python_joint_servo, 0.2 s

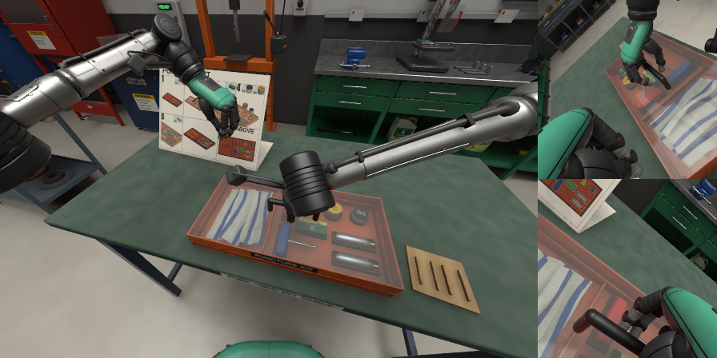R joints 127 31 -117 132 65 -81 118, 415 -56 916, 0 0 -100, 97 -25 0, 30, tips 15 24 124, 24 69 125, 6 69 125, -10 41 66, -21 39 60. L joints 104 29 -81 56 124 -95 -77, 577 122 1023, 1 0 -100, 34 94 0, 0, tips 15 -58 118, 21 -44 122, 6 -49 124, -12 -51 121, -27 -53 109. Torso joints 211. Base. Head 0 34. Camera 159 0 1264, 72 0 -69, 0 -100 0
right.servo_j([2.215, 0.538, -2.033, 2.298, 1.142, -1.418, 2.058])
right.gripper.move(0.030)
right.move_thumb(0.015, 0.024, 0.124)
right.move_index(0.024, 0.069, 0.125)
right.move_middle(0.006, 0.069, 0.125)
right.move_ring(-0.010, 0.041, 0.066)
right.move_little(-0.021, 0.039, 0.060)
left.servo_j([1.821, 0.499, -1.419, 0.972, 2.162, -1.653, -1.351])
left.gripper.move(0.000)
left.move_thumb(0.015, -0.058, 0.118)
left.move_index(0.021, -0.044, 0.122)
left.move_middle(0.006, -0.049, 0.124)
left.move_ring(-0.012, -0.051, 0.121)
left.move_little(-0.027, -0.053, 0.109)
torso.move(0.211)
base.move(0.000, 0.000, 0.000)
head.move(0.001, 0.600)

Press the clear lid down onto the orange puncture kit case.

right.servo_j([2.204, 0.534, -2.043, 2.294, 1.131, -1.413, 2.062])
right.gripper.move(0.029)
right.move_thumb(0.015, 0.027, 0.124)
right.move_index(0.024, 0.068, 0.125)
right.move_middle(0.006, 0.068, 0.125)
left.servo_j([1.821, 0.492, -1.419, 0.960, 2.162, -1.656, -1.356])
left.move_thumb(0.020, -0.080, 0.103)
left.move_index(0.019, -0.029, 0.114)
left.move_middle(0.005, -0.039, 0.119)
head.move(0.001, 0.598)
